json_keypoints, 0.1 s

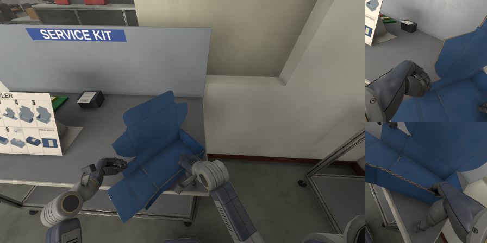R 400 -36 864, 4 1 -100, 89 45 4, 96, tips 14 -12 123, 21 105 124, 4 107 125, -13 107 122, -28 103 103. L 418 226 924, 42 -65 -63, -82 -57 5, 2, tips 15 -38 124, 21 -56 125, 4 -55 124, -12 -54 121, -28 -53 109. Base. Camera 110 -4 1475, 71 -3 -70, -5 -100 0
{"right": {"points": [395.0, -36.6, 983.8, 347.7, -61.6, 861.7, 451.3, -9.5, 866.1], "thumb": [14.5, -11.9, 122.9], "index": [21.1, 105.3, 124.2], "middle": [4.0, 107.2, 124.6], "ring": [-13.0, 106.7, 122.0], "little": [-27.8, 103.3, 102.8]}, "left": {"points": [367.7, 303.6, 1000.0, 409.0, 219.1, 924.6, 427.2, 231.9, 923.5], "thumb": [15.3, -38.4, 123.9], "index": [20.6, -55.9, 125.2], "middle": [4.0, -55.4, 123.6], "ring": [-12.4, -54.4, 121.0], "little": [-28.1, -52.7, 108.8]}, "base": [0.0, 0.0, 0.000]}

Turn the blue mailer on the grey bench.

{"right": {"points": [399.2, -35.2, 973.9, 347.0, -61.8, 854.1, 450.6, -9.5, 853.6], "thumb": [14.6, -11.9, 122.9], "index": [21.0, 105.5, 124.2], "middle": [4.0, 110.7, 125.3], "little": [-28.2, 104.4, 101.8]}, "left": {"points": [363.6, 320.6, 1006.5, 390.2, 225.3, 935.5, 425.1, 247.1, 931.3], "thumb": [15.3, -25.4, 123.9], "index": [20.6, -68.9, 124.2], "middle": [4.0, -67.4, 124.6], "ring": [-12.4, -66.4, 121.0], "little": [-28.1, -67.7, 108.8]}, "base": [0.1, 0.0, 0.000]}
